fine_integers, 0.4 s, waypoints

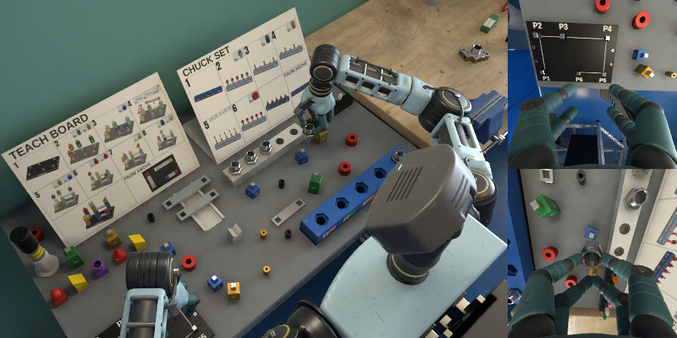R 517 -273 138, 2 0 -100, 99 13 2, 19, tips 18 -19 130, 19 17 131, -19 5 131, -19 -5 131. L 306 330 191, 0 0 -100, 4 -100 0, 44, tips 19 30 131, 19 -30 131, -19 -30 131, -19 30 131. Base. Camera -24 393 1119, 44 -37 -82, -64 -77 0
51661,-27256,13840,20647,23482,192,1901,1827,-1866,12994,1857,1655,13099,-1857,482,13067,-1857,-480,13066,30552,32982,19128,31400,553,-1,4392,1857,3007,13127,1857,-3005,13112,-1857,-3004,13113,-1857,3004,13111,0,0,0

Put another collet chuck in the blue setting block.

37136,-34374,13471,20754,23621,59,450,1834,191,12063,1857,-1614,11220,-1857,-2700,10779,-1857,2701,10778,30526,32963,19135,31409,549,-1,4423,1857,3017,13077,1857,-3035,13140,-1857,-3034,13141,-1857,3034,13139,-9,3,0
